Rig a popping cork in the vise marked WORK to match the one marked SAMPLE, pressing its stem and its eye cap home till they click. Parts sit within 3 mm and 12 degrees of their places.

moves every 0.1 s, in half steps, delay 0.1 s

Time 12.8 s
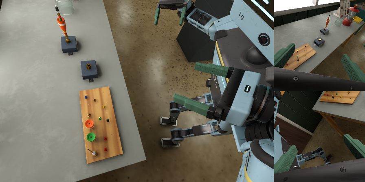C561 R551603398490556418417541538110e600629472 L540567296427544553559501581110e573597213

hold
B501502505
B503507519
B505513537
B506518552
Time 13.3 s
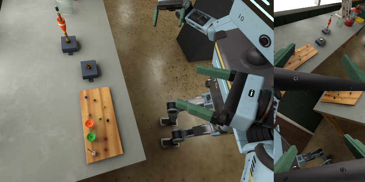C561 R547603390495556417415541533110e592629467 L541567288424544549554501584110e579597206

B507522560
B508523563
B507521558
B506517548
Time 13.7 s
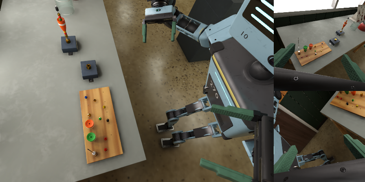C561 R535603360510557418410541517110e566629444 L548567259417544534538500592110e600597186

B504511533
B502505515
hold
hold
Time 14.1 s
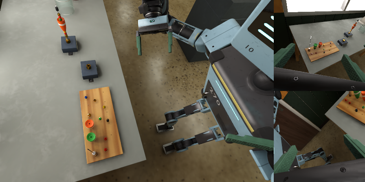C561 R533603350515557419409541512110e558629436 L552567250415544529533500595110e609597180

hold
hold
hold
hold
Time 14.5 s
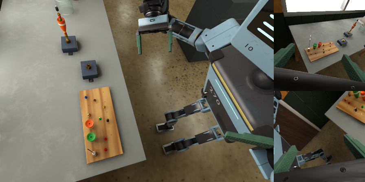C561 R533603351515556419409541512110e558629437 L552567251415544529533501594110e608597180

hold
E493501
E470504
E438508
E407512
E389514
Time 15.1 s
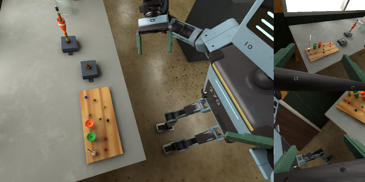C561 R533603351515556419409541512110e558629436 L552567250415544529533501594110e608597180

E390514
E411512
E445507
hold
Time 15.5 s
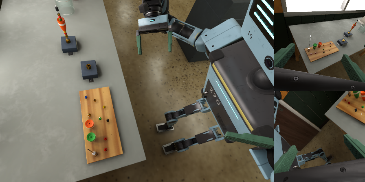C561 R533603351515556419409541512110e558629436 L552567251415544529533501594110e608597180

hold
hold
hold
hold
hold
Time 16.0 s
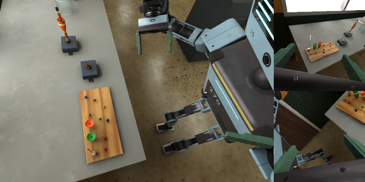C561 R533603351515556419409541512110e558629436 L552567250415544529533501594110e608597180

R492508484500506502500
R481516464502512506493
R469526443504518510500
R458534427504526512490
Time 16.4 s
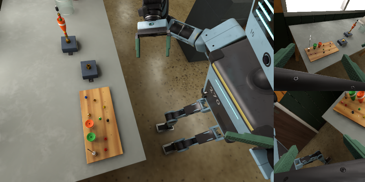C561 R530606345508558419409538518103e557629435 L552567251415544529533501595110e608597180

R454540419504530514500
R452540417504530516495
R450540415504530516500
R452538415504530514495
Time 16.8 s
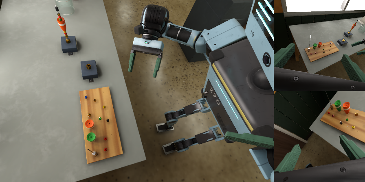C561 R519616325482561422412526540092e548632424 L552567251415544529533501595110e608597180

R452538415504530514500
R452540417506532516495
R452540417506532516500
R450538417504532516494
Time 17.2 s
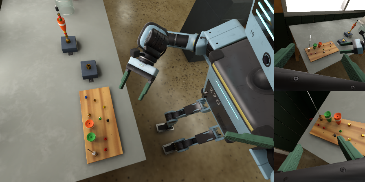C561 R510623309462561430420516558082e542634412 L552567251415544529533501595110e608597180

R450538417504532516500
R452538417506530514496
R454536419504530514500
R456534427504528514500
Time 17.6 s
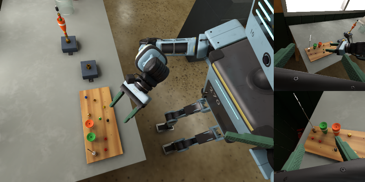C561 R499632289439557445436505576072e535639386 L552567250415544529533501595110e608597180

R467526445504522512500
R479518464502516508500
R490510482
R496504494500502500503
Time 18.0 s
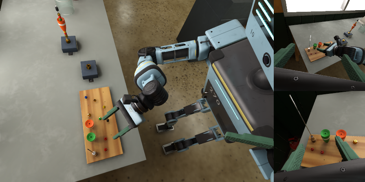C561 R494636280430554454445500584072e535640376 L552567250415544529533501595110e608597180

hold
hold
R500500500500500500495
hold
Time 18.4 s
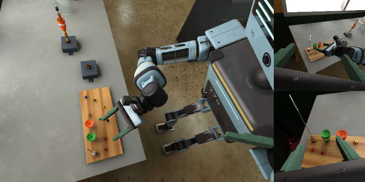C561 R493636280430555454445500584074e535640375 L552567250415544529533501594110e608597180

hold
hold
R496512490500500500493
R492524480500500500480
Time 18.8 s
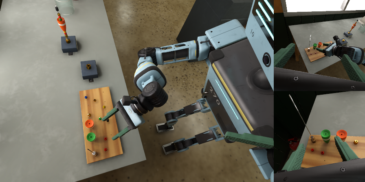C561 R493636280430554454445500584064e535640375 L552567251415544529533501594110e608597180

R485538466
R481546454500500500487
R481550450e505506464
R483546454500500502494e499490472
